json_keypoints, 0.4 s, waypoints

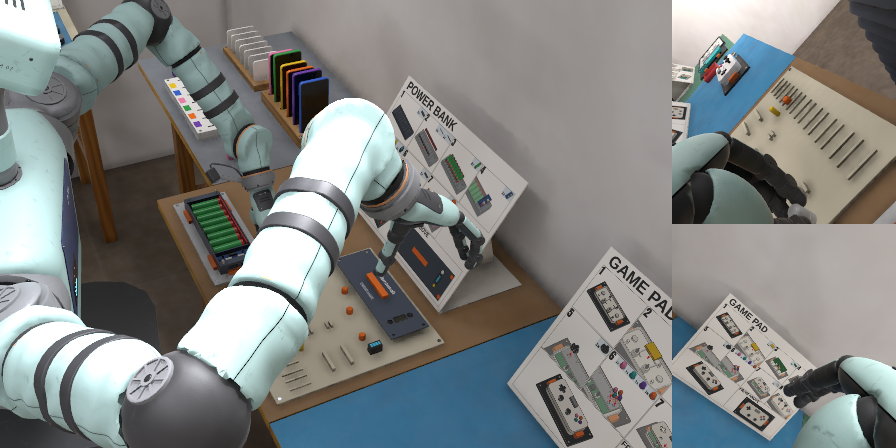R 478 -222 489, 0 0 -100, 100 0 0, 81, tips 13 -10 103, 18 89 104, 3 89 105. L 380 322 69, 0 0 -100, -21 98 0, 3, tips 13 -31 104, 20 -49 105, 5 -45 105. Base. Camera 218 -818 1064, 20 75 -63, 97 -24 2
{"right": {"points": [477.5, -222.7, 608.8, 427.4, -222.4, 488.7, 528.0, -222.4, 488.9], "thumb": [12.6, -10.3, 103.3], "index": [17.8, 89.0, 104.3], "middle": [3.4, 89.5, 105.3]}, "left": {"points": [379.9, 321.5, 189.3, 378.0, 332.9, 69.3, 382.9, 310.4, 69.3], "thumb": [13.3, -31.3, 103.7], "index": [19.7, -48.7, 105.0], "middle": [5.4, -45.0, 104.7]}, "base": [0.0, 0.0, 0.000]}

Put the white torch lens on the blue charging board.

{"right": {"points": [477.2, -221.8, 609.0, 427.1, -221.6, 488.9, 527.7, -221.6, 489.1]}, "left": {"points": [344.1, 381.4, 169.4, 341.8, 391.6, 49.4, 346.0, 372.0, 49.4], "thumb": [13.9, -39.2, 101.0], "index": [18.7, -43.5, 103.2], "middle": [4.9, -42.2, 103.3]}, "base": [-0.1, 0.0, 0.000]}
